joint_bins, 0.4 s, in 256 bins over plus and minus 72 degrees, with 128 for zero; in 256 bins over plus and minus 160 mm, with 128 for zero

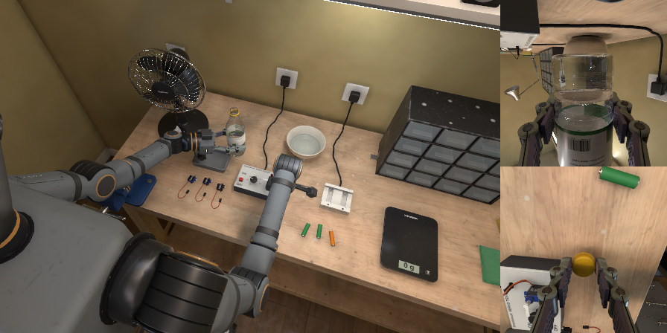R joints 13 10 90 13 -100 -93, 497 -267 66, 4 4 -100, -100 -6 -4, 30. L joints 37 -9 29 89 -51 -112, 667 -70 120, 49 -85 -18, 87 50 0, 58. Torso joints 891. Camera 14 -331 971, 54 18 -82, 32 -95 0

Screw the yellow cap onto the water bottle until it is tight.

151 117 115 121 119 114 0 128 128 129 128 128 128 118 128
